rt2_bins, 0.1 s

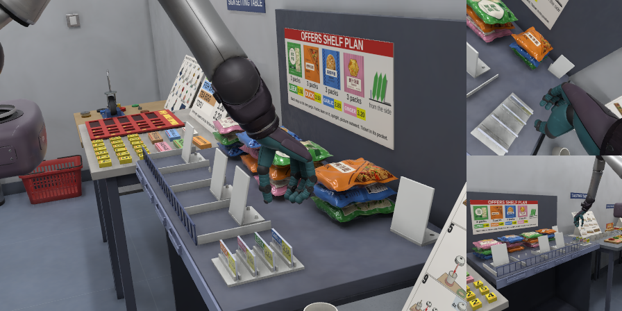R 540 -111 149, -16 0 -99, 98 15 -16, 30, tips 15 24 125, 21 69 126, 4 69 125, -13 70 121, -28 72 109. Base. Camera 195 -1008 527, 27 92 -30, 95 -31 -8

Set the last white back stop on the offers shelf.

0 150 128 129 128 124 128 175 128 128 128 128 128 128 128 128 128 128 128 128 128 128 128 128 128 128
